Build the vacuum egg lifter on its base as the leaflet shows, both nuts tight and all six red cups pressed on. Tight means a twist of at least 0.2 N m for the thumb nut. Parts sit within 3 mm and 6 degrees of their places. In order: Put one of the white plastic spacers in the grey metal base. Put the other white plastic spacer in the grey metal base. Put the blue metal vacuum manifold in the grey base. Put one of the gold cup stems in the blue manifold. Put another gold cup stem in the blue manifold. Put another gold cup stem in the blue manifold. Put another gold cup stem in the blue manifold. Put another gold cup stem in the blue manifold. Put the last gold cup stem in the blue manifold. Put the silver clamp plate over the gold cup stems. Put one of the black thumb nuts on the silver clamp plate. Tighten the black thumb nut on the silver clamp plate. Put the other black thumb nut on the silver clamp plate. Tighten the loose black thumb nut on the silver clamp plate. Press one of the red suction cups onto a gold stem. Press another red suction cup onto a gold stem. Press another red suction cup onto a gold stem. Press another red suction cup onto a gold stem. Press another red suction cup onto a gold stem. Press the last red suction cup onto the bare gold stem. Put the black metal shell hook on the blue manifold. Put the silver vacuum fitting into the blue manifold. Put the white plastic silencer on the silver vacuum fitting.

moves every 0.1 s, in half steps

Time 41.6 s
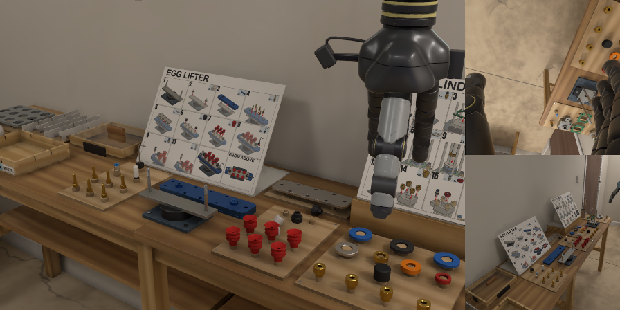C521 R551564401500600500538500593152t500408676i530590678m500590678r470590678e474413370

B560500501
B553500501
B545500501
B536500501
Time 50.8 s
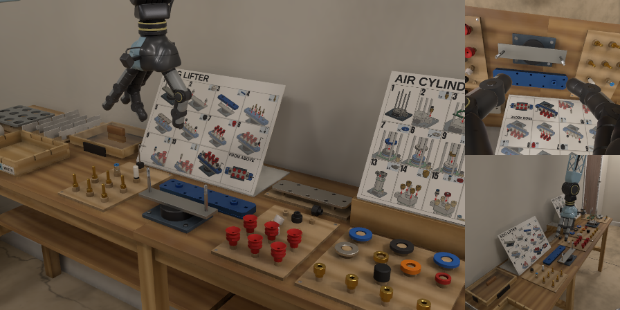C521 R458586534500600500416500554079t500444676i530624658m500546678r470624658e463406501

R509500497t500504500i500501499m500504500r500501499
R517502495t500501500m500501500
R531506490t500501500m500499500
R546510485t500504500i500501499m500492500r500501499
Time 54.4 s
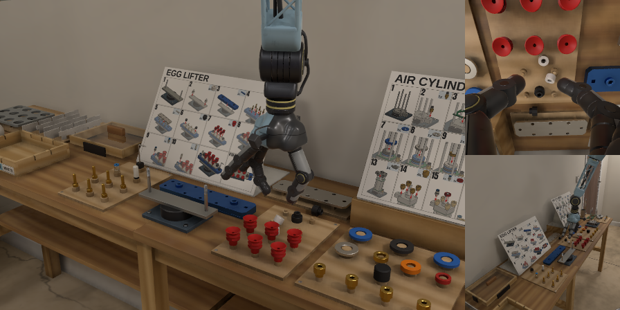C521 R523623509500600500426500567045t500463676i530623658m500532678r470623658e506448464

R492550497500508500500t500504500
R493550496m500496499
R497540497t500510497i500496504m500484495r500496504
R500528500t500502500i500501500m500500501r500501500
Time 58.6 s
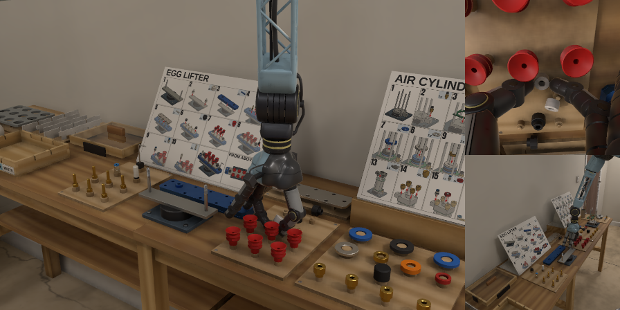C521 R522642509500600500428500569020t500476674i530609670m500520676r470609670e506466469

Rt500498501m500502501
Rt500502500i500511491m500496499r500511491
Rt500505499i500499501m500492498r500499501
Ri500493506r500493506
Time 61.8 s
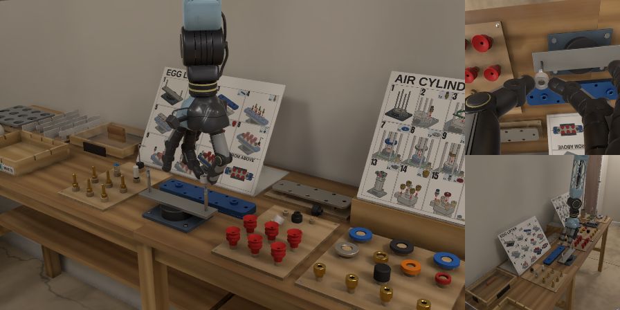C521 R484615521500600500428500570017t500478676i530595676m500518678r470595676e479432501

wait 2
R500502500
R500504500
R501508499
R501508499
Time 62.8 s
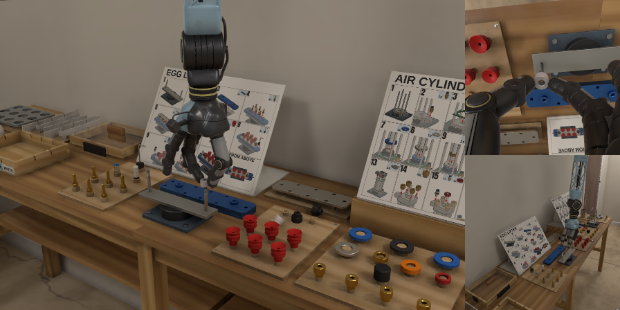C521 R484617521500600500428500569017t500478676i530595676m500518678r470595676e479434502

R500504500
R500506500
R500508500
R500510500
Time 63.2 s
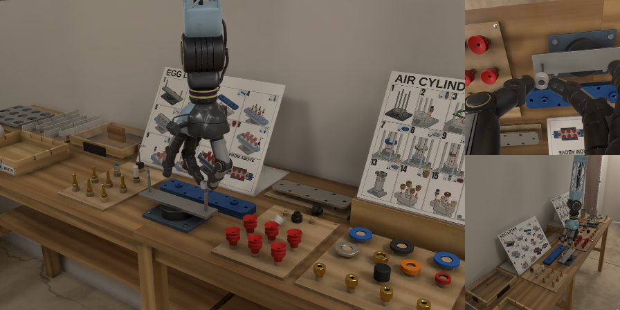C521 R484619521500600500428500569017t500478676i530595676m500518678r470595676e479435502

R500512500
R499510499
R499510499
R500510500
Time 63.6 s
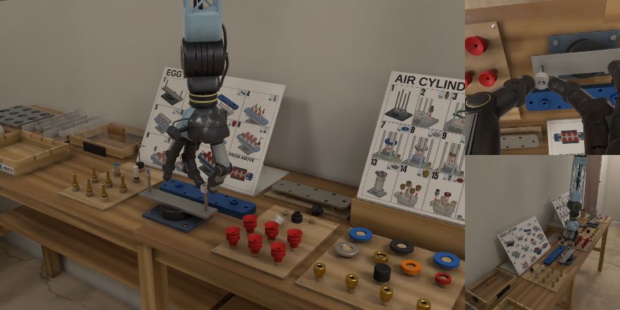C521 R484621521500600500428500570017t500478676i530595676m500518678r470595676e479438503

R500510500
R500512500
R500512500
R500512500
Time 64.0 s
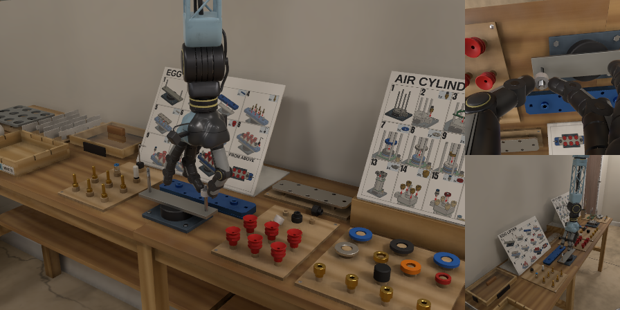C521 R484624521499600500428500569017t500478676i530595676m500518678r470595676e479440504

R500512500
R499512501
R499512501
R499512499
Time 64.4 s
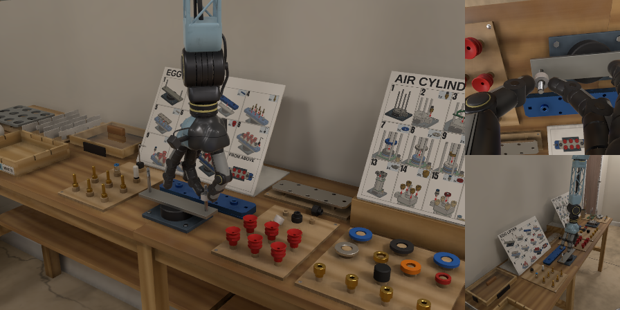C521 R484626521500600500428500569017t500478676i530595676m500518678r470595676e479443505

R499512499
R500512500
R500512500
R501512499
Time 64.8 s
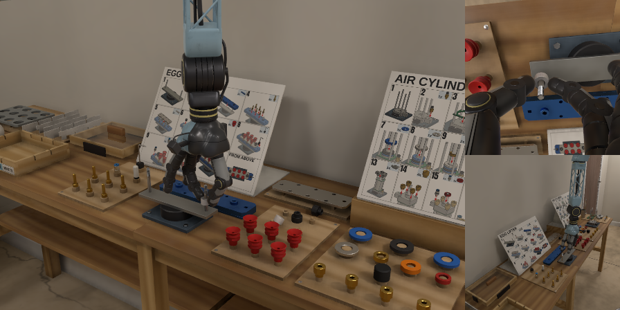C521 R484629521500600500428500569017t500478676i530595676m500517678r470595676e478445506

R500510500
R499510499
R499510499
R500510500
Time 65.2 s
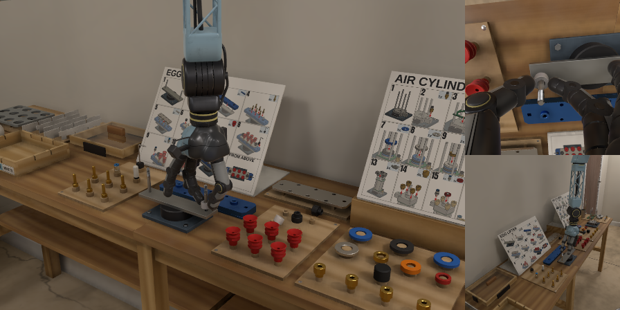C521 R484631521500600500428500569017t500478676i530595676m500517678r470595676e478447507

R500510500
R500506500
R500504500
R500504500
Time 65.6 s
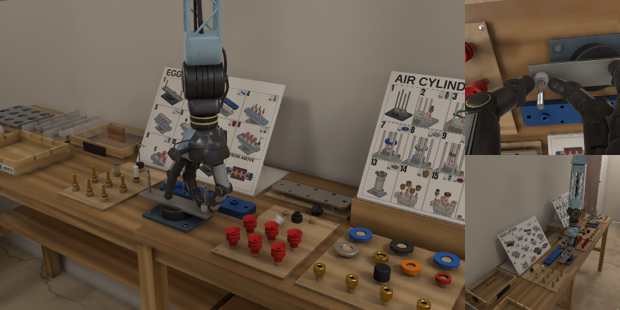C521 R484633521500600500428500569017t500478676i530595676m500518678r470595676e478449507

R500504500m500492497
R500504500
hold
R501504499
R500500500
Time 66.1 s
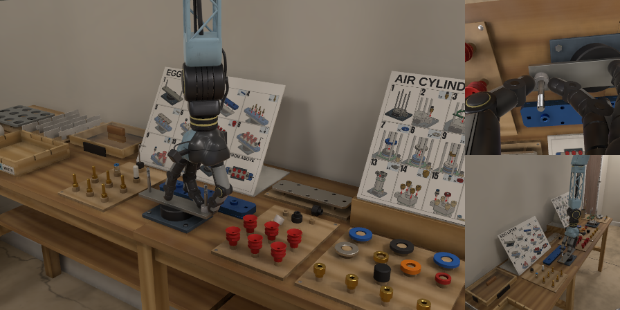C521 R484633521500600500428500569016t500478676i530595676m500517677r470595676e478450507

hold
hold
hold
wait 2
R501500499t500503499m500495498
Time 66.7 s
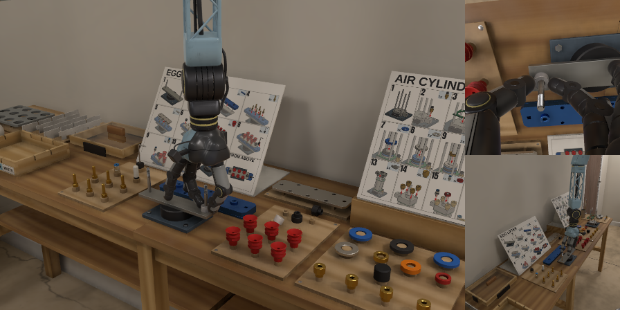C521 R484633521500600500428500569016t500478676i530595676m500517677r470595676e478449507

Rt500501500m500499500
Rt500499500m500501500
hold
Rt500499500m500501500
Rt500498500
Rt500495500m500504500
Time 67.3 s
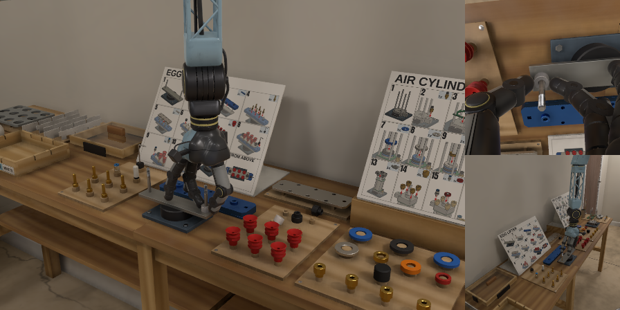C521 R484633521500600500428500569020t500476676i530595676m500520678r470595676e478449507

Rt500492500i500513493m500508500r500513493
Rt500495500i500520489r500520489
Rt500497500i500520488m500505500r500520488
Ri500515489r500515489
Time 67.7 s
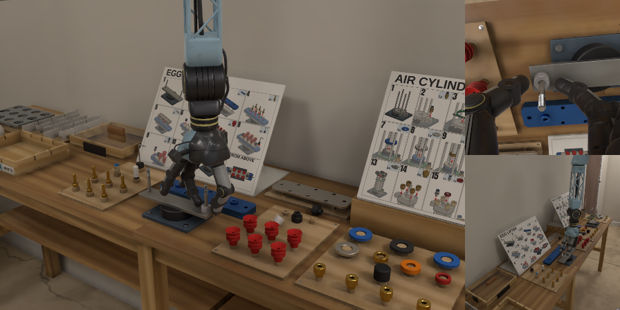C521 R484633521500600500428500569034t500470676i530613666m500527678r470613666e478449507

Ri500510492r500510492
Ri500507494m500501500r500507494
hold
Ri500502498r500502498
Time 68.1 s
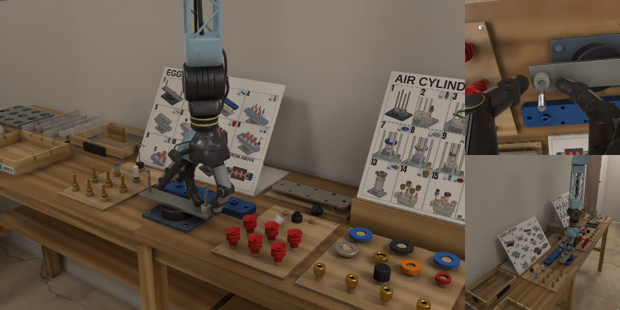C521 R484633521500600500428500569036t500469676i530624658m500528678r470624658e478449507

hold
hold
R499490499
R500478500
R505462506
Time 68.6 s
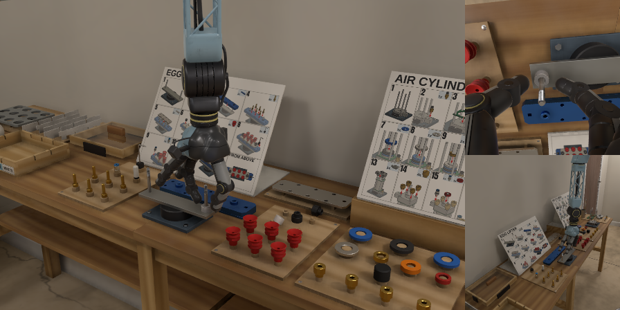C521 R484630521500600500428500569036t500469676i530624657m500528678r470624657e478447507

R510448510
R514438512
R519434515
R528450512496504504500
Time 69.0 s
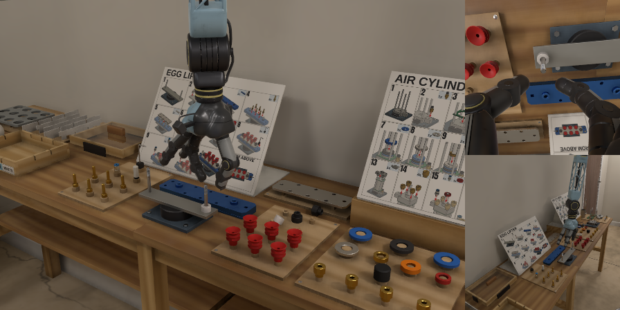C521 R487617524500600500428500570036t500469676i530624657m500528678r470624657e481436500

R538470511493508510500e565498420
R554488505490514515500e572528413
R569502501488518519500e575552411
R578510498486520524500
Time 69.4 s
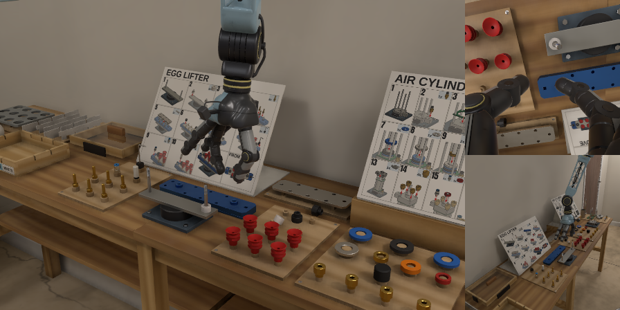C521 R500615524488599492436499577036t500469676i530624657m500529678r470624657e495440483

R581514499486522526500
R581518499485522525500
R581518499486520524500
R575518501487520521500
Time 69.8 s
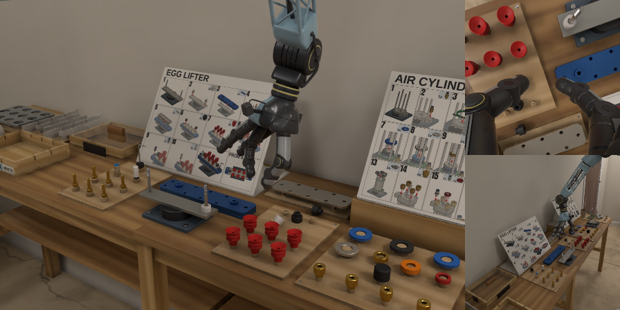C521 R514618524471595486447497585036t500469676i530624657m500529678r470624657e505460471

R569520498488518519500
R562520499488516517500
R551518499490514515500
R544514500490514512500
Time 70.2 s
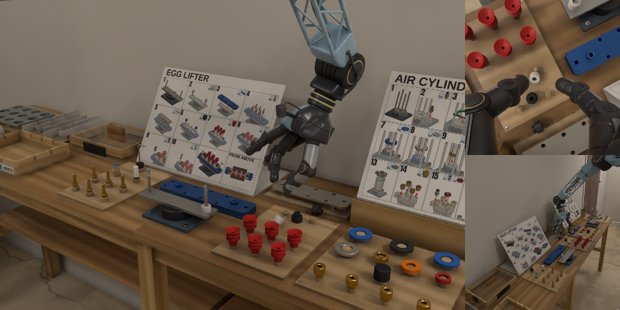C521 R529621524455587483460497592036t500469676i530624657m500529678r470624657e505481470

R541514500490512512500
R531524498493510510500
R516540496494508508500
R499552493496504504500
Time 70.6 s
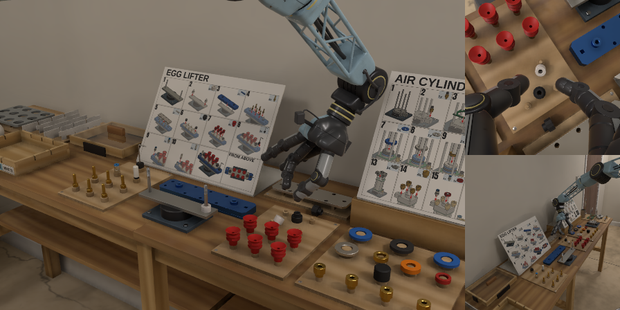C521 R534627523446583482467499594036t500469676i530624657m500529678r470624657e499501474

R483560494
R482550495
R486536497
R493520498
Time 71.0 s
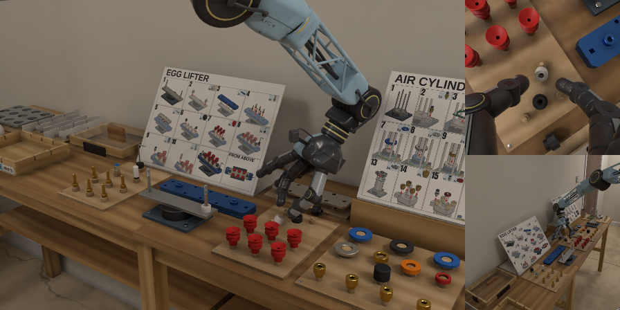C521 R531636522447582482467500594036t500469676i530624657m500529678r470624657e494512475

hold
hold
hold
R500500500
R499502499
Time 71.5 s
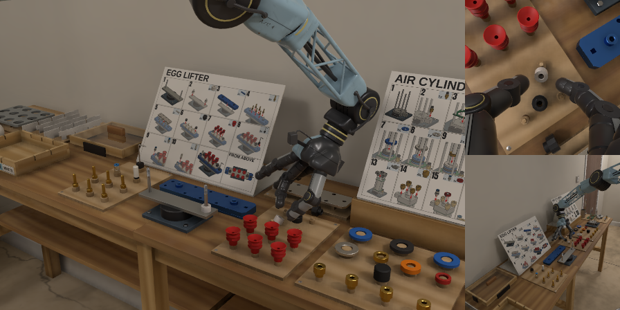C521 R531637522447583481467500594036t500469676i530624657m500529678r470624657e494513475

R496506498
R496508498
R494508500
R493508498
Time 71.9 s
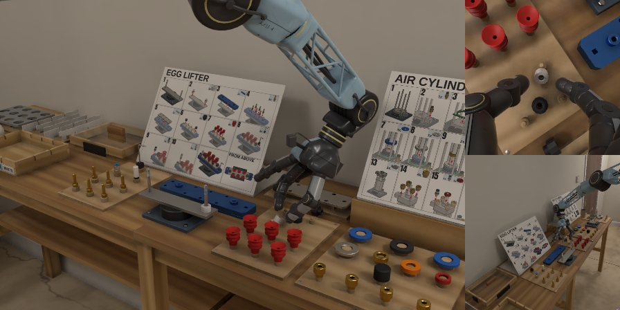C521 R530638521447583481467500594036t500469676i530624657m500529678r470624657e494513475

R493510498
R494510497
R493508498
R493508498
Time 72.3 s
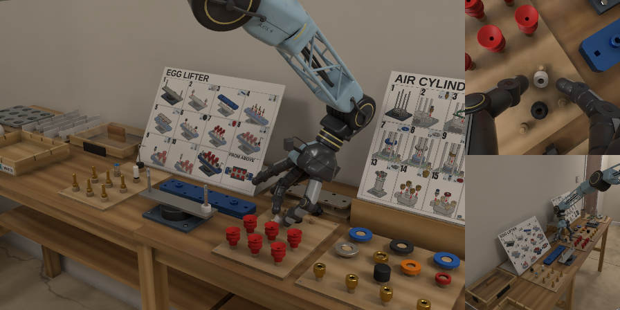C521 R528640521447583481467500594036t500469676i530624657m500529678r470624657e494514475

R494508500
R496508498
R496504498
hold
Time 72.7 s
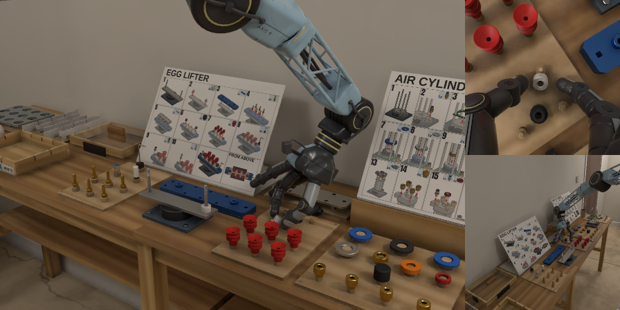C521 R527642521447583481467500594036t500469676i530624657m500529678r470624657e494514475

hold
hold
R501502499t500503500m500497500
Rt500503499i500500501r500500501
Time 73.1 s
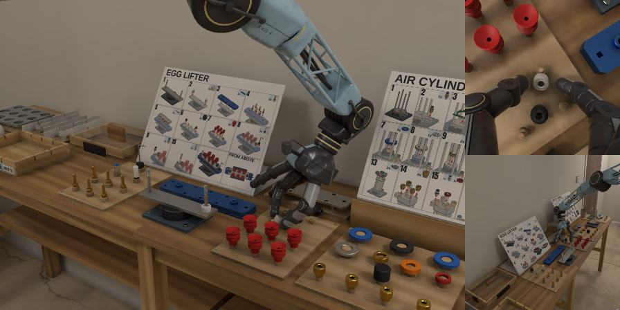C521 R528642520447583481467500594033t500470676i530624657m500527678r470624657e494514475

Rt500505498i500495505m500493498r500495505
Rt500507499i500493506m500492498r500493506
Rt500506499i500491508m500493498r500491508
R499500499t500498501i500504496m500503502r500504496
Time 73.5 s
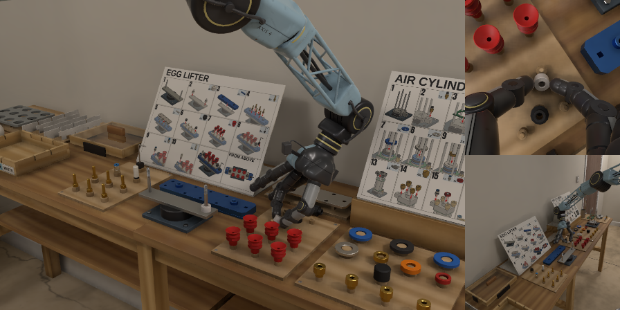C521 R527642520447583481467500594020t500476675i530617663m500520676r470617663e494514475

Rt500498501m500504502
Rt500501500i500505495m500499500r500505495
Rt500504499i500495504m500492498r500495504
Rt500505499i500492506r500492506
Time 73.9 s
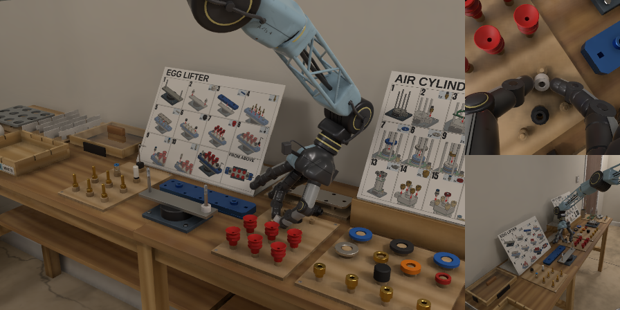C521 R527642520447583481467500594019t500476675i530620661m500519677r470620661e494514475

Ri500492506m500494498r500492506
Rt500503500i500492506m500498500r500492506
Ri500492505r500492505
Ri500493505m500497499r500493505
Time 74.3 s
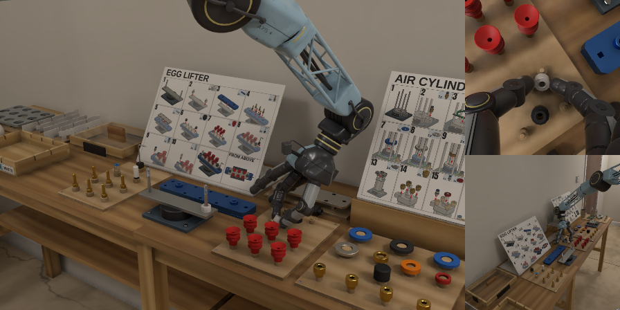C521 R527642520447583481467500594019t500477675i530610668m500519677r470610668e494514475

Ri500493504m500495499r500493504
Rt500503499i500494504r500495504
R500500500r500496502
R500496500t500504499
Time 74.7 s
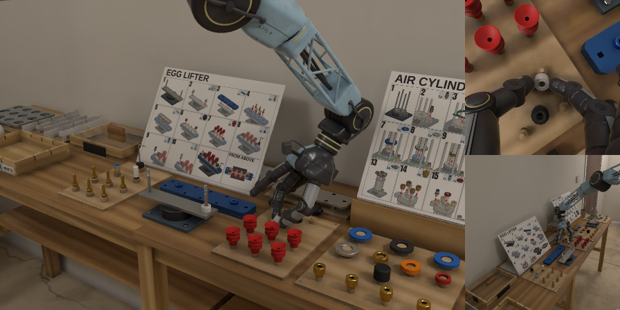C521 R527642520447583481467500594018t500477675i530603672m500519677r470604672e494514475

R500488500
R503478500m500495498r500499501
R506470500
R506460500i500499500m500494498
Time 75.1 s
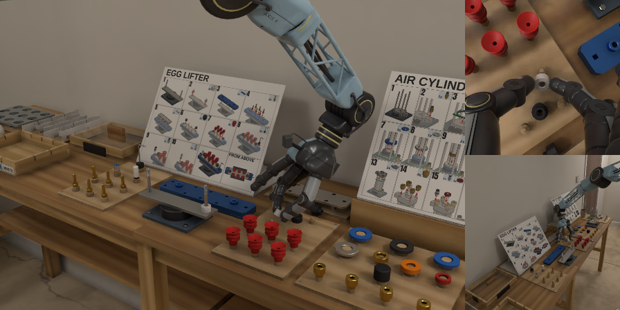C521 R528637520447583481467500594018t500478675i530603672m500519677r470603672e497509474

R504452502
R498446504500502497500
R490448507502504493500
R477458508502508487500t500505499i500499501m500494498r500498501
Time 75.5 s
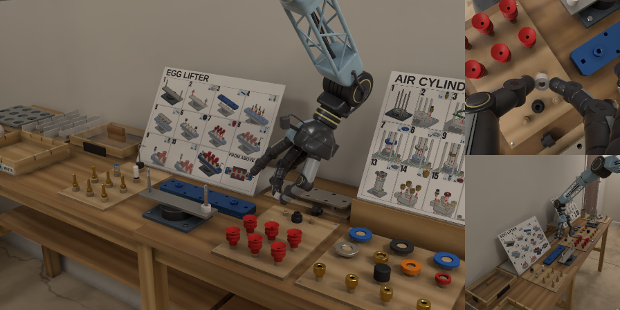C521 R527627522450585483469501595018t500478675i530602672m500519677r470602673e503492471

R467470509503510483500i500497502m500493498r500496502
R461474511504510480500i500495503r500495502e517400486
R456472511505510476500i500495502m500492497r500495502
R447470511505512473500t500505498i500496502
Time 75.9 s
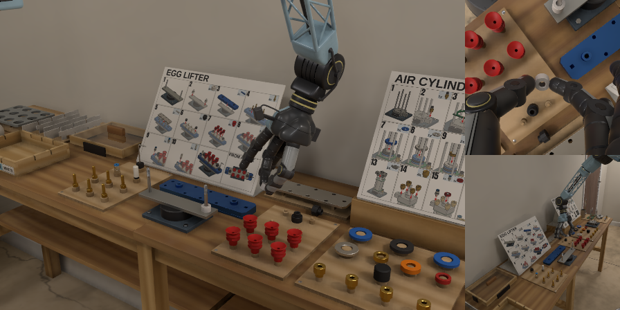C521 R518622524464593489476503597017t500478676i530597675m500519677r470597675e506471469

R443466515507514472500
R436468516507516472500
R437466518505516470500
R440466518505514470500i500499500r500498501e436400578
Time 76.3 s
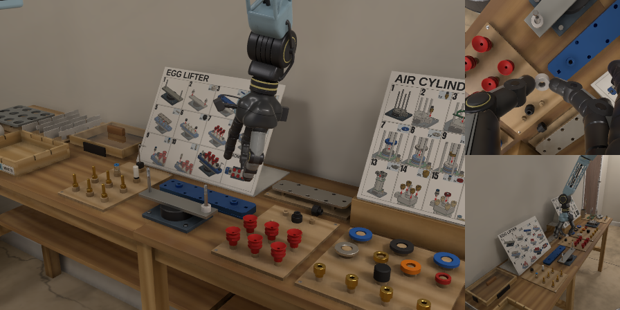C521 R506615527484599496489502599017t500478675i530595676m500519677r470596675e499447478

R440470518505514473500e432418580
R444478516504514475500e426436582
R444486516504516480500
R438490522502524490500
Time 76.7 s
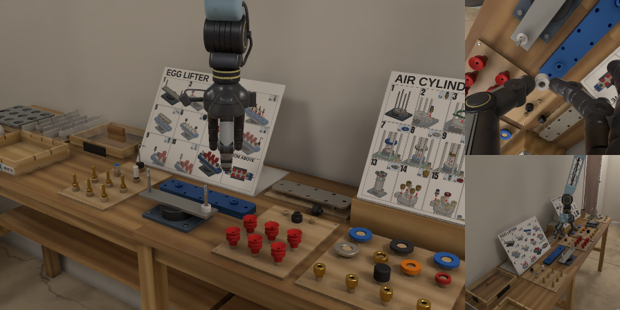C521 R494610531500600501501499600017t500478675i530594676m500519677r470595676e484432496

R431496523500530497500
R428500523497534500500
R427502524497534500500
R426504526500534500500
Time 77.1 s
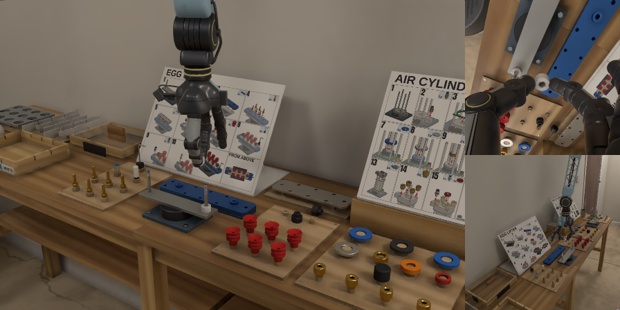C521 R479610536500600500526500596017t500478675i530594676m500519677r470595676e469429509

R426504526500534500500
R426502526500534500500
R430502527500532500500
R431504526500530500500
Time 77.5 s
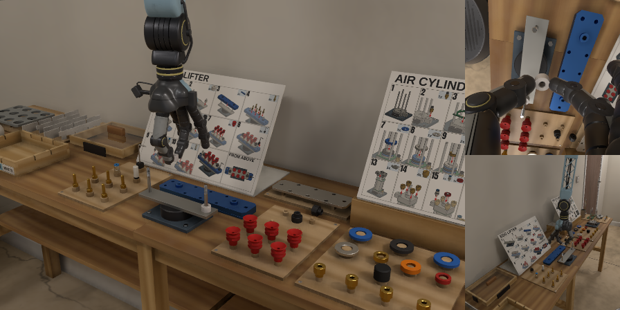C521 R463611542500600500550500587017t500478675i530594676m500519677r470595676e456429519

R438506522500526500500
R448508518500516500500
R456512514500508500500
R464514509
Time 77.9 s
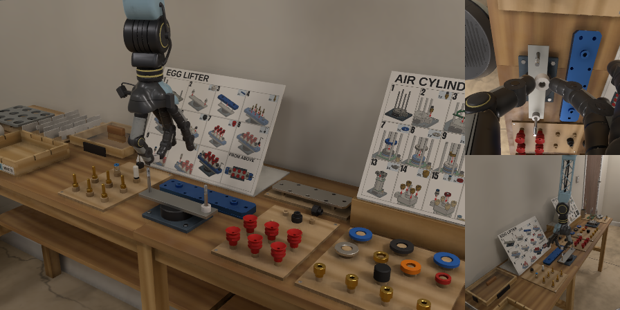C521 R452613546500600500559500581017t500478675i530594676m500519677r470595676e445430525

R473514506
R481510506
R488506505
hold
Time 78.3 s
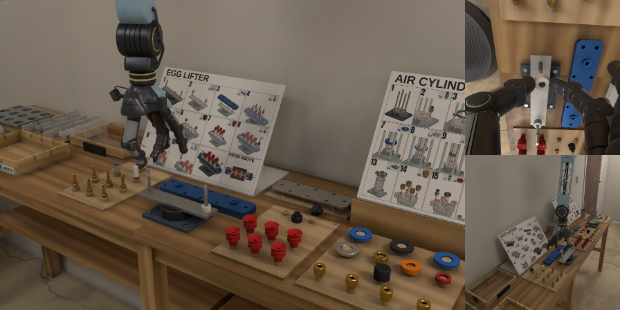C521 R449615547500600500559500581017t500478675i530594676m500519677r470595676e442432528

hold
hold
R500500497
R500502494
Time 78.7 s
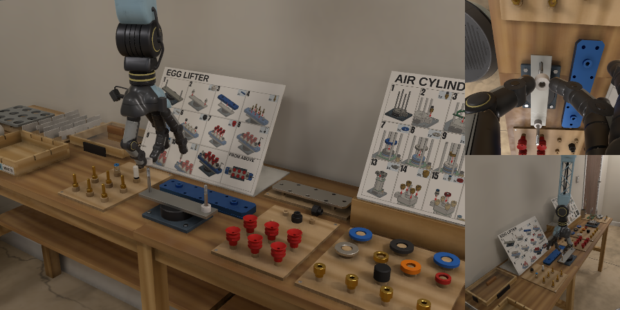C521 R449615547500600500559500581017t500478675i530594676m500519677r470595676e442432528

R500506494
R500508497
R501508499
R501506499
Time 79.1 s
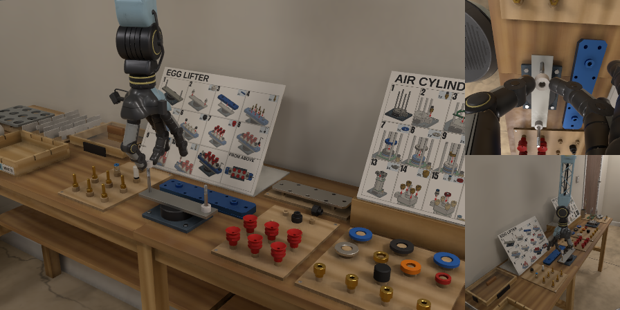C521 R449617546500600500559500581017t500478675i530594676m500519677r470595676e442434528

R500506497
R499506499
R499506499
R500506500
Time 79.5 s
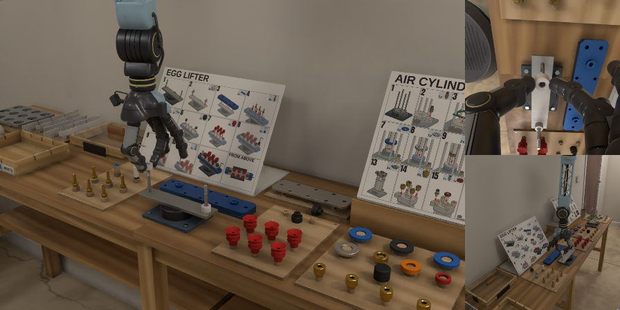C521 R449618546500600500559500581017t500478675i530594676m500519677r470595676e442435528

R500508500
R499510499t500503500i500502499m500495499r500502499
R499510499t500502500i500506497m500497500r500506497
R500510500i500510495r500510495
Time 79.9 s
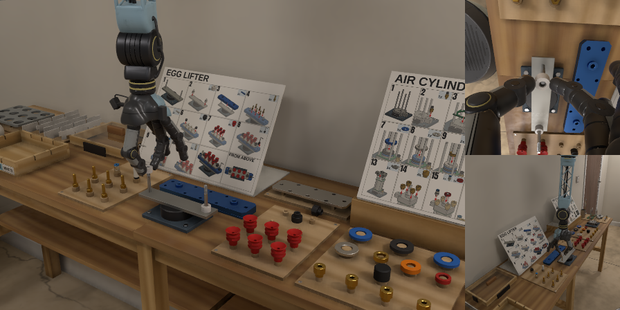C521 R449620546500600500559500581018t500478676i530598674m500520678r470598674e442437529

R500512500i500510495r500510495
R500512500i500508496m500495498r500508496
R500512500i500506497r500506497
R500512500
